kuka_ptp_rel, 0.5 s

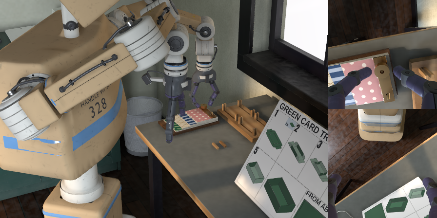R joints 122 -12 -88 90 -84 31 105, 283 22 313, 0 0 -100, 0 100 0, 126, tips 0 -74 146, 0 74 147. L joints 33 85 -54 72 -68 2 -72, 237 649 54, 0 0 -100, 85 52 0, 34, tips 0 26 146, 0 -25 147. Torso joints 515. Base. Camera 588 -1194 1015, -24 85 -46, 97 26 -2

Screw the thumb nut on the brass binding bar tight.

R: PTP_REL {A1 -0.06, A2 0.00, A3 -0.02, A4 0.03, A5 0.03, A6 -0.05, A7 0.03}
L: PTP_REL {A1 -2.08, A2 -0.18, A3 2.37, A4 -0.34, A5 -0.31, A6 -0.14, A7 60.92}
L: GRIP(34.6)
